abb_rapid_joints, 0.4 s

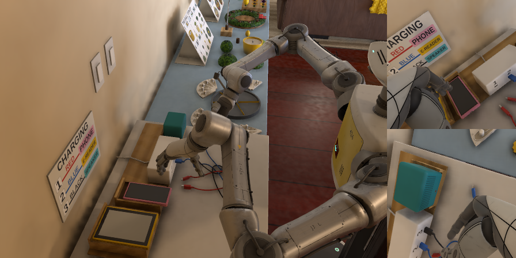R joints 63 82 -74 111 -81 34 -40, 592 -194 924, 38 89 -24, 17 -33 -93, 7, tips 16 34 134, 17 68 135, 6 47 80, -11 43 72. L joints 68 55 -49 124 63 -91 73, 618 138 1006, -9 -8 -99, -99 9 9, 104, tips 9 10 133, 25 -112 135, 7 -113 135, -11 -113 131. Torso joints 630. Base. Camera 461 921 1805, 12 -77 -63, -98 -17 2
T_ROB_R: MoveAbsJ [62.7,81.6,-73.6,110.9,-81.5,33.6,-39.6], vmax, fine, tool0;
T_ROB_R: g_MoveTo 7.1;
T_ROB_R: Set_thumb [15.9,34.0,133.7];
T_ROB_R: Set_index [16.9,67.5,135.0];
T_ROB_R: Set_middle [6.5,47.0,79.8];
T_ROB_R: Set_ring [-10.7,43.5,71.5];
T_ROB_L: MoveAbsJ [67.9,55.5,-48.7,124.1,63.2,-91.2,72.9], vmax, fine, tool0;
T_ROB_L: g_MoveTo 103.7;
T_ROB_L: Set_thumb [8.8,9.9,133.1];
T_ROB_L: Set_index [24.9,-112.5,134.8];
T_ROB_L: Set_middle [6.5,-112.6,135.3];
T_ROB_L: Set_ring [-11.3,-113.2,131.3];
Set_torso [629.9];
Set_base [0.0,0.0,0.0];

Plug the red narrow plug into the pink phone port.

T_ROB_R: MoveAbsJ [76.3,73.2,-76.6,116.7,-106.8,51.7,-15.8], vmax, fine, tool0;
T_ROB_R: g_MoveTo 10.1;
T_ROB_R: Set_thumb [15.3,31.7,134.2];
T_ROB_R: Set_index [16.2,69.8,135.5];
T_ROB_R: Set_middle [6.2,47.0,80.1];
T_ROB_R: Set_ring [-10.7,43.5,72.2];
